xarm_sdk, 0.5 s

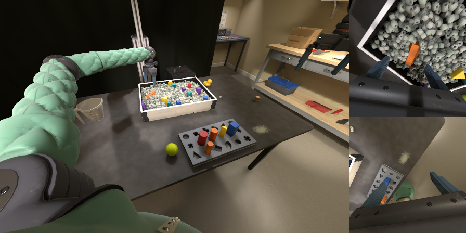R 834 -302 400, 0 0 -100, 0 -100 0, 110. L 856 578 152, -14 4 -99, -28 -96 0, 90. Base. Head 24 42. Camera 140 36 587, 67 30 -68, 41 -91 0
right.set_servo_cartesian([834.2, -302.3, 399.6, 179.9, 0.1, 0.0])
right.set_gripper_position(850)
left.set_servo_cartesian([856.0, 578.4, 152.2, 180.0, 8.7, -16.2])
left.set_gripper_position(692)
base.move(0.0, 0.0, 0.0)
head.move(24.2, 42.2)

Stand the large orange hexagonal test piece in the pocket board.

right.set_servo_cartesian([834.3, -302.3, 399.5, 180.0, 0.1, 0.0])
left.set_servo_cartesian([863.5, 570.1, 152.1, 181.1, 9.7, -15.5])
left.set_gripper_position(406)
